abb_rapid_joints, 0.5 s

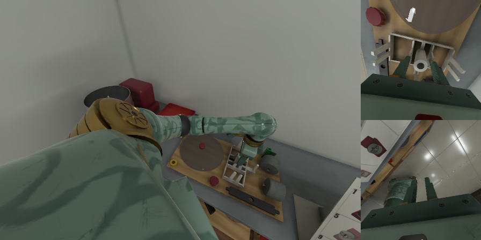R joints 43 38 -18 94 160 155 -53, 498 -361 145, 0 0 -100, 10 -100 0, 22. L joints 48 32 -43 97 99 -134 36, 488 223 89, 0 0 -100, 82 58 0, 55. Torso joints 318. Base. Head 64 43. Camera 110 75 599, 32 66 -68, 90 -44 0
T_ROB_R: MoveAbsJ [43.1,38.0,-18.5,93.7,160.4,155.4,-53.3], vmax, fine, tool0;
T_ROB_R: g_MoveTo 21.9;
T_ROB_L: MoveAbsJ [47.5,32.2,-42.8,96.7,99.3,-134.0,36.0], vmax, fine, tool0;
T_ROB_L: g_MoveTo 54.9;
Set_torso [317.9];
Set_base [0.0,0.0,0.0];
Set_head [64.1,43.1];

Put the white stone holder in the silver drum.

T_ROB_L: MoveAbsJ [47.4,32.2,-42.8,96.7,99.1,-133.8,35.7], vmax, fine, tool0;
T_ROB_L: g_MoveTo 0.3;
Set_base [0.0,-0.1,0.0];
